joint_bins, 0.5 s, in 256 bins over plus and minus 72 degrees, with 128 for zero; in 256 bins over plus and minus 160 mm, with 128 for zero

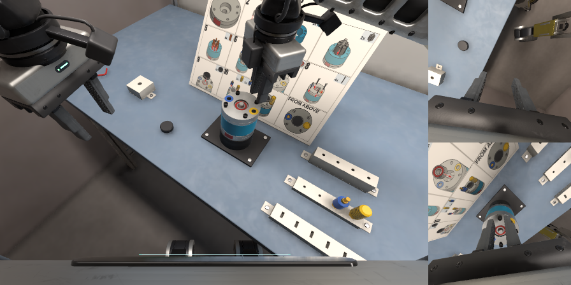R joints 85 31 -77 105 -92 101 143, 413 -93 161, 0 0 -100, -94 -35 0, 19. L joints 106 59 -92 132 -76 94 -38, 313 199 194, 0 0 -100, -93 36 0, 50. Torso joints 380. Base. Head 0 57. Camera 110 0 440, 54 0 -84, 0 -100 0

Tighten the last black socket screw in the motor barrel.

129 125 128 127 128 128 96 45 128 128 128 128 128 128 128 116 128 128 128 128 128 128
